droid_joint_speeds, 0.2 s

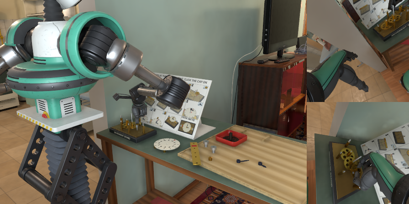R joints 51 24 -85 96 33 -50 33, 410 74 888, 1 -1 -100, 67 74 0, 3, tips 18 33 107, 18 58 108, 6 45 62, -10 43 56, -22 41 51. L joints -57 20 37 139 45 -54 -8, 229 382 941, 0 1 -100, -100 0 0, 96, tips 15 12 123, 21 -106 124, 4 -106 125, -13 -107 122, -28 -104 102. Torso joints 396. Base. Camera -470 -890 1390, 69 66 -29, 68 -73 -5

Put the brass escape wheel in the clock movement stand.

[-0.07, -0.04, -0.04, -0.14, -0.07, 0.12, 0.00, 1.00, 0.000, 0.000, 0.000, 0.000, 0.000, 0.000, 0.000, 0.000, 0.000, 0.000, 0.000, 0.000, 0.000, 0.000, 0.000, 0.00, 0.00, 0.01, 0.01, 0.01, -0.01, 0.00, 0.00, 0.000, 0.000, 0.000, 0.000, 0.000, 0.000, 0.000, 0.000, 0.000, 0.000, 0.000, 0.000, 0.000, 0.000, 0.000, -0.004, 0.000, 0.000, 0.00]
